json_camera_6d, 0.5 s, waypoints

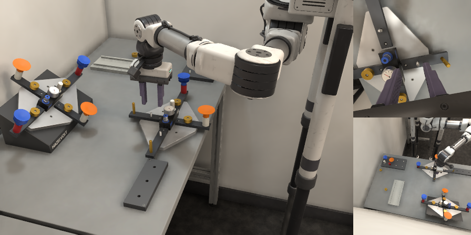R -71 -49 1190, 1 83 56, -97 -14 22, 38. Base. Camera 1573, -1 -83 -56
{"arm": {"position": [-0.071, -0.049, 1.190], "rotation": [-0.257, 0.542, -0.800, -0.966, -0.139, 0.217], "gripper": 0.038}, "base": [0.000, 0.000, 0.000]}

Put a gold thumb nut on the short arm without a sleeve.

{"arm": {"position": [-0.110, -0.158, 1.351], "rotation": [-0.210, 0.551, -0.808, -0.978, -0.111, 0.179], "gripper": 0.038}, "base": [0.000, 0.000, 0.000]}
